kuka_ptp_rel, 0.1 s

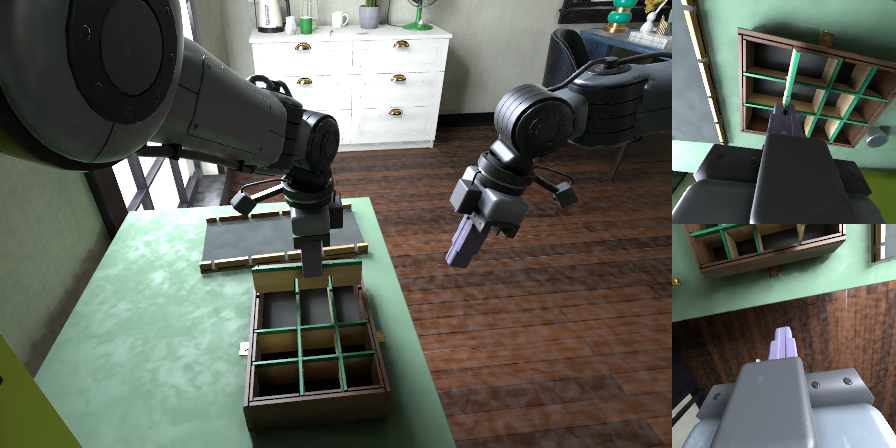R joints -8 22 -65 102 -18 -64 -6, 125 29 148, 0 26 -97, 100 0 0, 0. L joints -36 20 -12 105 -21 -64 -50, 171 240 112, 0 0 -100, -100 0 0, 4. Torso joints 693. Camera -300 254 518, 82 -9 -57, -11 -99 0

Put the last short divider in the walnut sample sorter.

L: PTP_REL {A1 0.16, A2 0.04, A3 -0.17, A4 -0.30, A5 0.16, A6 0.17, A7 -0.03}
L: GRIP(0.3)
